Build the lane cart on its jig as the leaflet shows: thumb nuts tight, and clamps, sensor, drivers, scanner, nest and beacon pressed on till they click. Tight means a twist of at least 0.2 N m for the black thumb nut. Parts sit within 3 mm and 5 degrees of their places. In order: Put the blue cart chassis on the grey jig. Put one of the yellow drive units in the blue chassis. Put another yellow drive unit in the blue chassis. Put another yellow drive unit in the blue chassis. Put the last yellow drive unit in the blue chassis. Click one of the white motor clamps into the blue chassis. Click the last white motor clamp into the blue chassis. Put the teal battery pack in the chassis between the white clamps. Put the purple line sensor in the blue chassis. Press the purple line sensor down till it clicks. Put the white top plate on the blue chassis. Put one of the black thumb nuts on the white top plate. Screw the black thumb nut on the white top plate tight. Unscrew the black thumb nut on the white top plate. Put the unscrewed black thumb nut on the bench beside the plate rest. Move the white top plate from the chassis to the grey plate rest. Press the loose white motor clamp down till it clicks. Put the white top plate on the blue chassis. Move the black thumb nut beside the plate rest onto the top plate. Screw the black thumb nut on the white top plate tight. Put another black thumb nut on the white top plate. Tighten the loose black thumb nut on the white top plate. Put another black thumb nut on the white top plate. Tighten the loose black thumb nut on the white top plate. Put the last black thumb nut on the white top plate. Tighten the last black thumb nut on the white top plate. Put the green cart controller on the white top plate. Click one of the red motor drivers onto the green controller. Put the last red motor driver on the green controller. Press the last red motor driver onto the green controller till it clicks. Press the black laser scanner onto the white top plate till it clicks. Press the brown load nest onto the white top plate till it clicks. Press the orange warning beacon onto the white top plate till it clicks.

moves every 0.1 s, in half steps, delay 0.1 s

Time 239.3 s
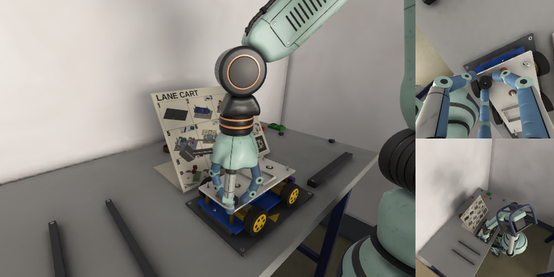C521 R513562341500600500527500596034t500475647i521512646m479513647e581446344

R500500500500496500500t500505500i496498500m505497500
R502500500500494500500t500505500i495497500m505497500
R500500500500494500500t500505500i495497500m501500500
R498500500500492500500t500505500i499500500
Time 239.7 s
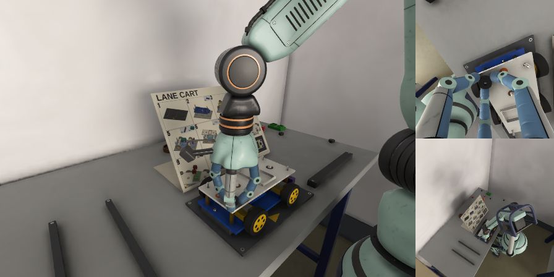C521 R513562341500600500523500597022t500481647i517510647m483510647e581446344

R500502500500486500500t500507497i490494495m511494495
R500502500500482500500t500519489i475485483m528484482
R500500500500478500500t500524484i469481476m533481475
R500500500500474500500
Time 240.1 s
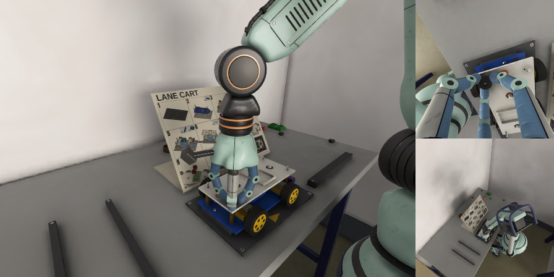C521 R513562341500600500512500599018t500484646i515509646m484508647e581446344

R500500500500474500500m532482475
R500498500500474500500t500524486i469481476m533482475
R500498500500484500500t500524485i469481475m534482474
Rt500525484i468481474m534482473
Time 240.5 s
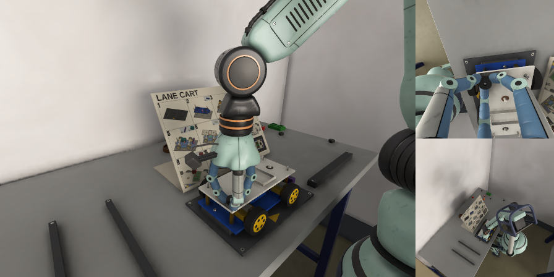C521 R513562341500600500493500600018t500484646i515509646m485508646e581446344

Rt500526484i467480473m535481472
hold
Rt500527483i466480472m535480471
Ri465480471m536480470
